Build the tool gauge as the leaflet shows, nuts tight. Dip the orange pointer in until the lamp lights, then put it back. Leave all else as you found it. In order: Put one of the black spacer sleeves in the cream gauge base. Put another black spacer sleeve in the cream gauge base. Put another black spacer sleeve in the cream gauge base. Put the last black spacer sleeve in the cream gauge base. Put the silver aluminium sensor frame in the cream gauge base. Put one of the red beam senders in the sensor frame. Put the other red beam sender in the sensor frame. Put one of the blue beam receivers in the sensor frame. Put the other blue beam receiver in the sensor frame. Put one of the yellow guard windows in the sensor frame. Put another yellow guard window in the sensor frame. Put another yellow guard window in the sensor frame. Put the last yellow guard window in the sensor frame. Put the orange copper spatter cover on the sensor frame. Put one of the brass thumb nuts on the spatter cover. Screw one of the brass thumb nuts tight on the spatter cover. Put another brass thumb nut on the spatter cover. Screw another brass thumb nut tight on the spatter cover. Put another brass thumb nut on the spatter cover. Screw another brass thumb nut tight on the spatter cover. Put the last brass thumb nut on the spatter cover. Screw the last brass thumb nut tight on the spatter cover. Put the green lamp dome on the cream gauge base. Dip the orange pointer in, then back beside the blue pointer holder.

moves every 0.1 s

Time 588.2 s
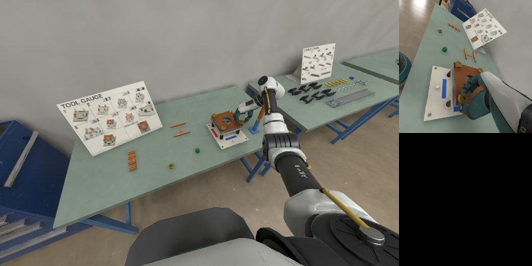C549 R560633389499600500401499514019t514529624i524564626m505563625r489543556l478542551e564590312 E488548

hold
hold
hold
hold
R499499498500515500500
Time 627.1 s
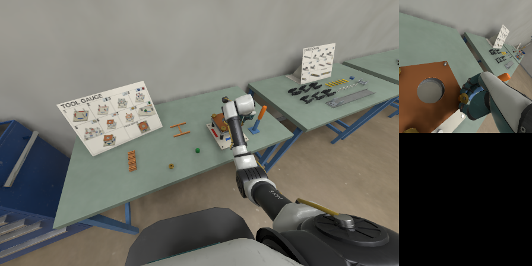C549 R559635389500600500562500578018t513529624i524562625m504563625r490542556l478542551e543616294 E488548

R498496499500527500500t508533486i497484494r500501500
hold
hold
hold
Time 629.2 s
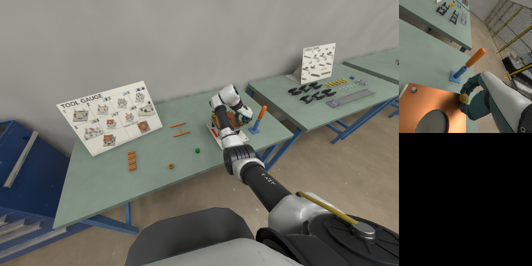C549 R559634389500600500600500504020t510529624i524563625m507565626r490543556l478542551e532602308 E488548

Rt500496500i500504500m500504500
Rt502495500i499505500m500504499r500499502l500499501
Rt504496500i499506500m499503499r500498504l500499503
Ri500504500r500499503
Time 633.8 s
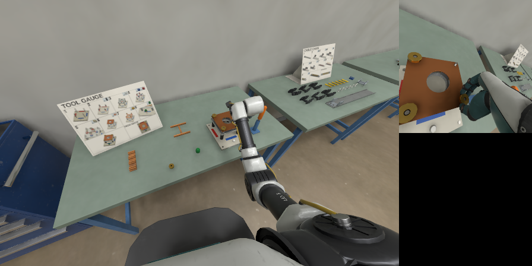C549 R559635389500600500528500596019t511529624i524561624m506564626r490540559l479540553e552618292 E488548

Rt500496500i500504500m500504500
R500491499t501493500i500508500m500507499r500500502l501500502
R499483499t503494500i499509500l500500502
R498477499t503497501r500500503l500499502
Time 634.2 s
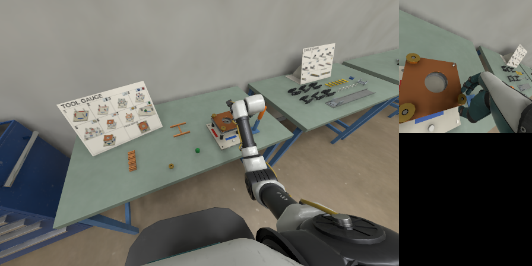C549 R560632389500600500528500596034t512522624i524570625m506572625r490540562l479539556e552617293 E488548

R498477499t503499501i500502501l500500502
R499480499r500500502
R499484499r500500502l500500502
R499490499
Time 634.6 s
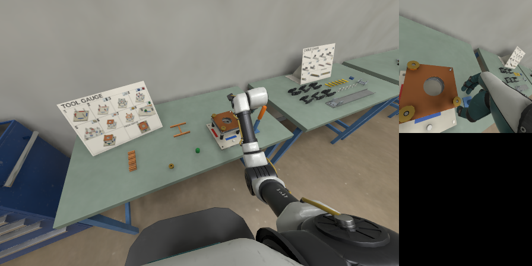C549 R559625389500600500528500596037t515521625i524572626m506573625r490540565l479539558e552615295 E488548

hold
Rt500501500
hold
hold
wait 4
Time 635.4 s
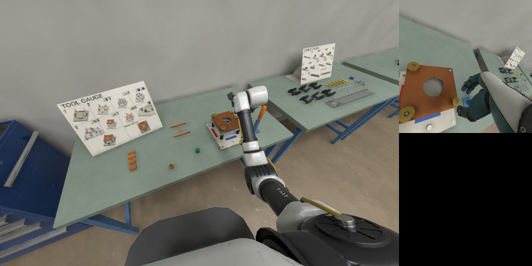C549 R559623389500600500528500596036t515521625i524572626m506573625r490540566l478539559e552614296 E488548

B500502504
B498507515
B496514530
B494522545
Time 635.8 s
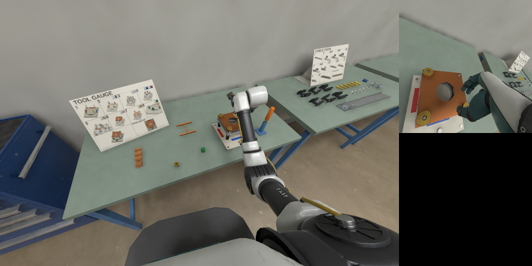C549 R558624389500600500528500596036t515522625i524572626m506573625r490540566l478539559e552614295 E488548

R495496497 B493528556
B492532565
B491533569
B491533570
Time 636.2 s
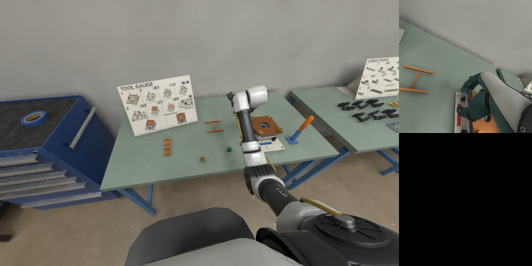C549 R559623388500600500528500596036t515522625i524572626m506573625r490540566l478539559e555614294 E488548

B491531565
B493527556
B494522546
B496515532
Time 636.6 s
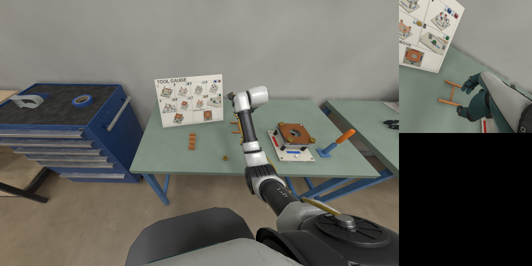C549 R560623389500600500528500596036t515522625i524572626m506573625r490540566l478539559e555614296 E488548

B498508516
hold
hold
hold
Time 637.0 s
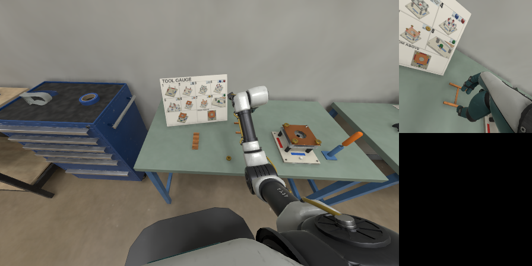C549 R560624389500600500528500596036t515522625i524572626m506573625r490540566l478539559e552614296 E488548

hold
hold
hold
R499498499
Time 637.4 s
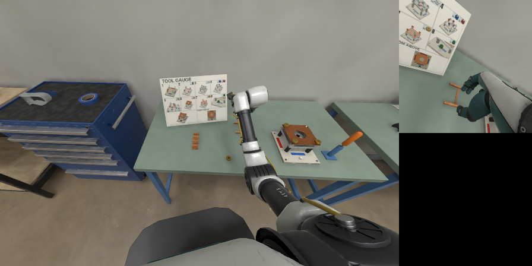C549 R559623389500600500528500596036t515522625i524572626m506573625r490540566l478539559e552614296 E488548

hold
hold
hold
R495502489500496500500t500498500i500502500m500501501
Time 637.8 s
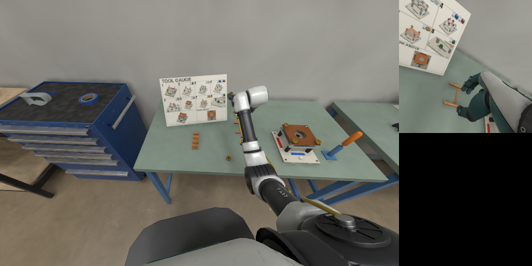C549 R559623389500600500527500596036t515521625i524572626m506573625r490540566l478539559e552614296 E488548

R490508478500492500500t500492500i500508500m500507501
R485514467500488500500m500507500
R482517460500485500500
R480518457500483500500
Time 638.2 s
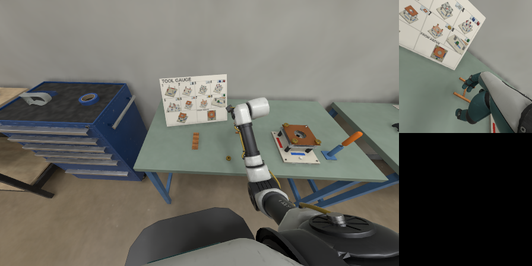C549 R553630376500600500510500600051t515514625i524580626m506580625r490540566l478539559e554621285 E488548

R479520455500482500500
R479520455500482500500
R479520455499483500500
R479519457499483501500
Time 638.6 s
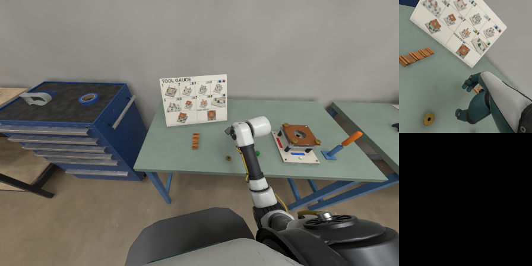C549 R545638358501600500486500599051t515514625i524580626m506580625r490540566l478539559e557629268 E488548

R480519459499484501500
R483518464500486500500
R487516472500489500500
R492514484
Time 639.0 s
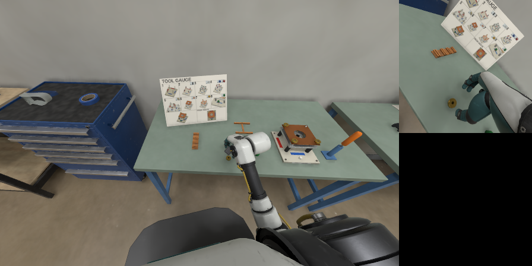C549 R539645346501600501469500595051t515514625i524580626m506580625r490540566l478539559e557632253 E488548

R496511495499497500500
R498507500499499500500
hold
hold
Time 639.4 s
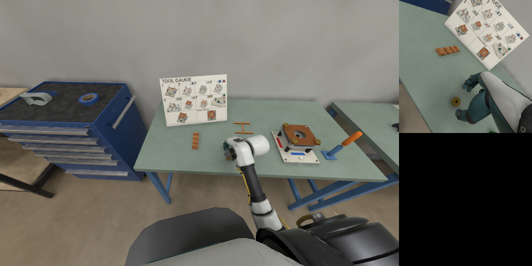C549 R538648344500600500467500594051t515514625i524580626m506580625r490540566l478539559e556633251 E488548

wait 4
R499499501
hold
hold
hold
